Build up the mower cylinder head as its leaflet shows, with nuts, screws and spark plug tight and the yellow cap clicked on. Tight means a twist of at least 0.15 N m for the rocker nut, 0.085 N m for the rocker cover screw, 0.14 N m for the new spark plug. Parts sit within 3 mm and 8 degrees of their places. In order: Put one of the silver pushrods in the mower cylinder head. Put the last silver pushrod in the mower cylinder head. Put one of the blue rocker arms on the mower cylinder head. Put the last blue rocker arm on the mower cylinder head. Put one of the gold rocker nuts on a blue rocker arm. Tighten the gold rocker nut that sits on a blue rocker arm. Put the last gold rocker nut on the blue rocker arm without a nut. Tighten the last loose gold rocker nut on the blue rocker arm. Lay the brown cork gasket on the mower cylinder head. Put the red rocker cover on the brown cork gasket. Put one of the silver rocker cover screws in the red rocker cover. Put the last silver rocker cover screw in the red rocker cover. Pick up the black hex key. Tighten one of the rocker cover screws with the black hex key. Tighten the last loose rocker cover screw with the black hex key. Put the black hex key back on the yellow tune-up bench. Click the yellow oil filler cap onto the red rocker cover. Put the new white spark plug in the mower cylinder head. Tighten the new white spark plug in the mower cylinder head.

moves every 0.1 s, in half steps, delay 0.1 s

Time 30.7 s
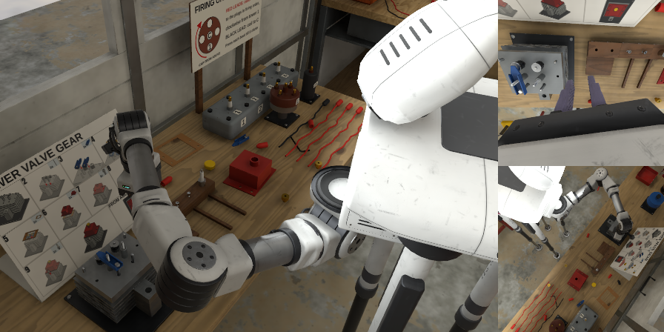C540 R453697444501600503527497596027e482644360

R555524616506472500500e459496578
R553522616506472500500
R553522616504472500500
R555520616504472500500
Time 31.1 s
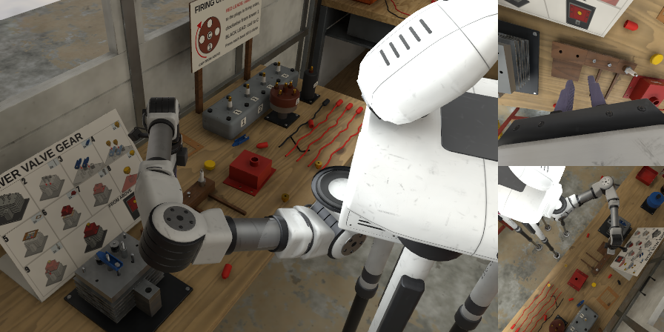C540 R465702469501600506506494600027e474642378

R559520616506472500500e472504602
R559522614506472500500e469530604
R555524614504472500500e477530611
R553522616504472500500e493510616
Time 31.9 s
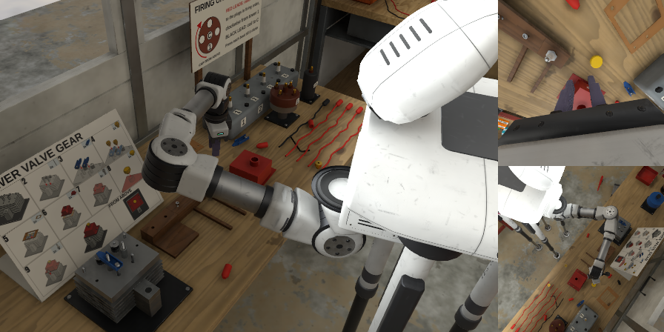C540 R490712519496599510465489593027e471646428

R551526613506474502500
R551522615504472502500
R553526616504472502500
R551532609504472502500
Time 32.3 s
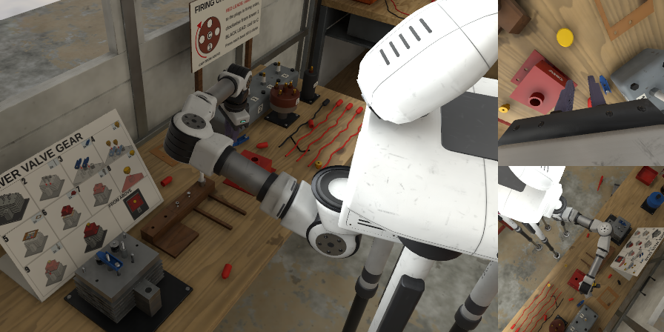C540 R503719547492599512445486582027e481650454

R544538595504476502500
R537544578504480502500e559524576
R523540552504488502500
R510532525502494502500
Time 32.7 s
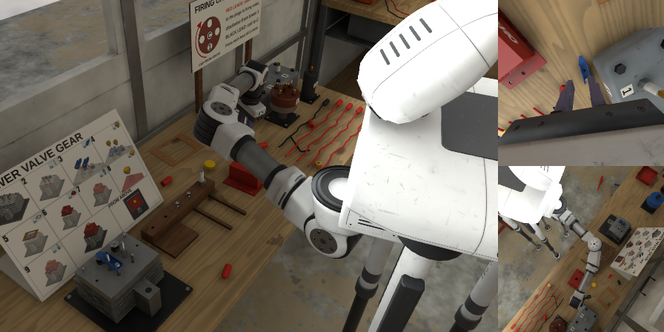C540 R511727563489599512434484573027e493655471

R500518506
hold
hold
hold
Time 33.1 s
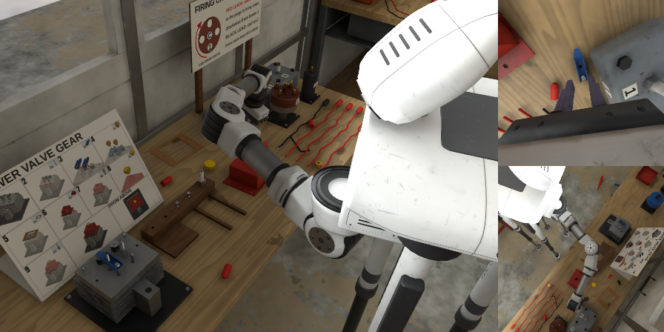C540 R511730565488599512433483572027e494657471

R496518504
R491534509
R491542509
R494536508
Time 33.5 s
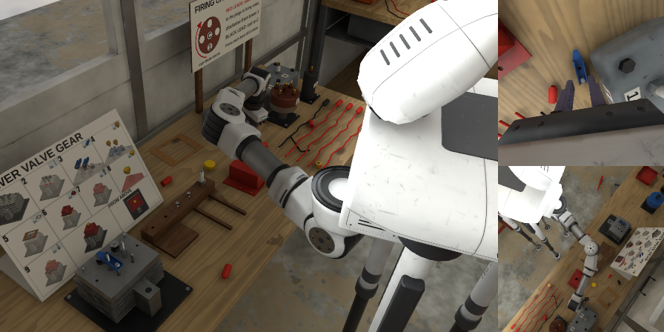C540 R510735566489599512433483572027e495660473

R498522504
hold
hold
R498498500502500500473
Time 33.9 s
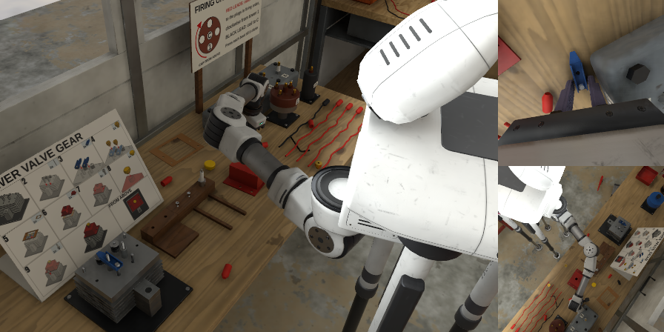C540 R510739567489599512433483572027e495662473

hold
R500500500
hold
hold
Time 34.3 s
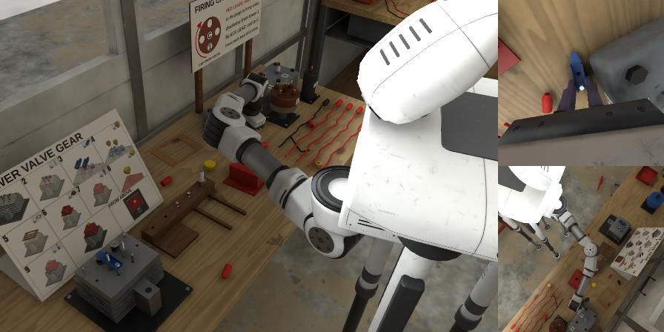C540 R510738567488598513433483572019e495662473

hold
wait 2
R504486492
R509472483498502500500
R500458462498508500500
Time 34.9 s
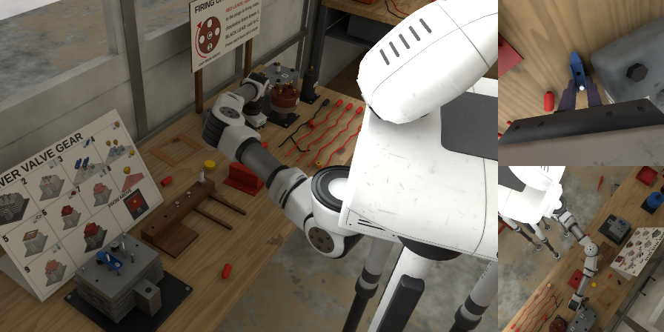C540 R511735565488599513433483572019e494660472

R486450439498514498500
R465442416498520498500
R456440401496524498500
R453444393496528498500
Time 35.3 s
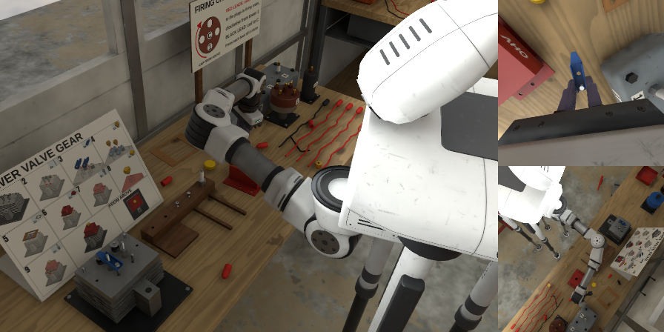C540 R505724548491599513444484581019e482650456

R451448391496528498500
R449452387494528498500
R449458385494528498500
R447464386494530498500
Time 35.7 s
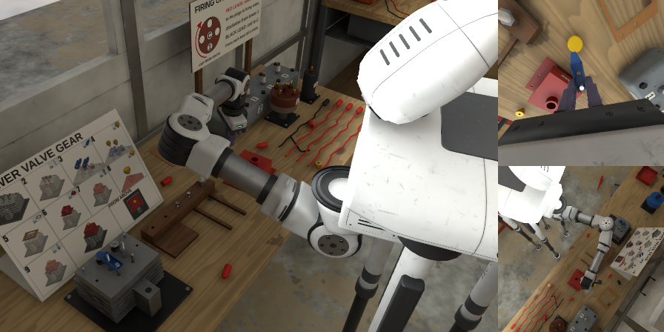C540 R494713524495599512462487591019e473642431

R445468386494530498500
R445470384494530498500
R447474382496530498500e494502377
R449476383496530500500e502508378
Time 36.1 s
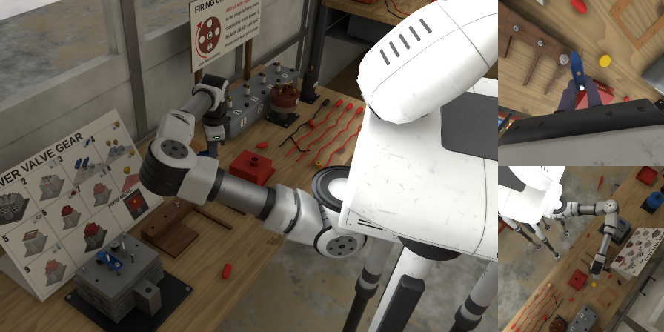C540 R483707499499599510483490598019e470641404

R449478383496530500500e509510382
R449480381494530500500
R447480382494530500500
R447478384494530500500
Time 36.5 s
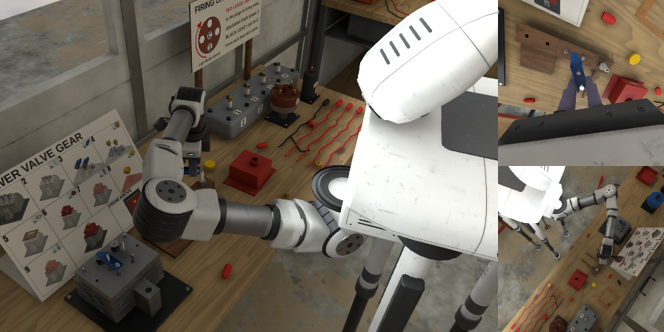C540 R472702474500600507505493600019e473642379

R447478384496528500500
R447476382496528500500
R447476380496530500500e543520415
R449476383494530502500e545518423
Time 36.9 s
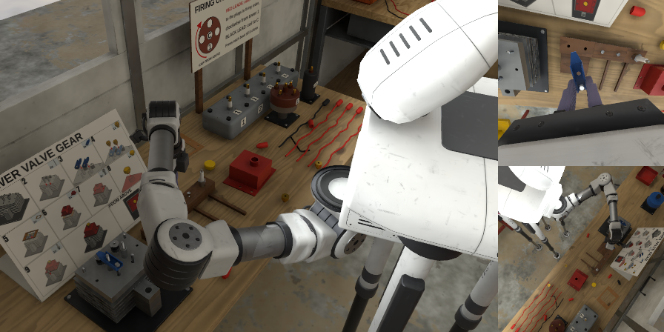C540 R461697449501600504527495596019e482646359

R449478385494530502500e544518431
R449480385496530502500
R449486387496528502500
R454500401496524502500
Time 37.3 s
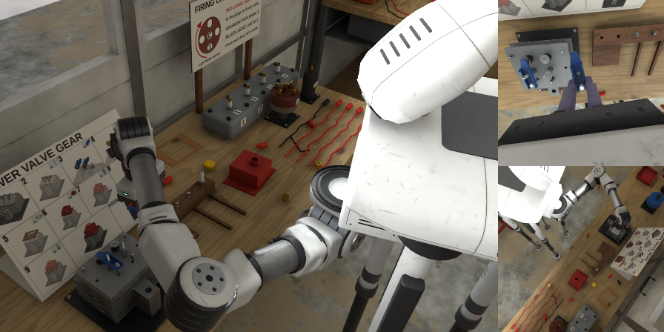C540 R450693424501600501547499588019e492650345

R461514421496520502500
R477528454498512502500
R491530481
R498520496
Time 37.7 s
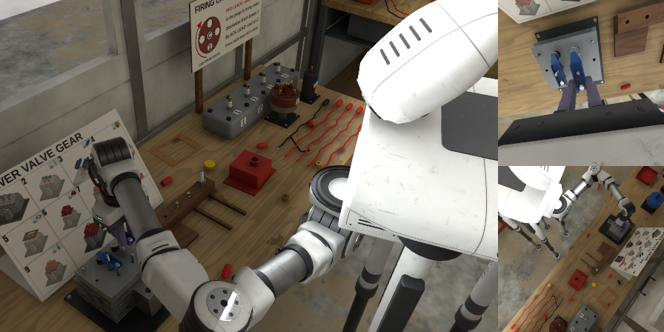C540 R445698412500600500556500583019e496654340

hold
R500500500500500500500
hold
R500500500
R500504500
R502506500
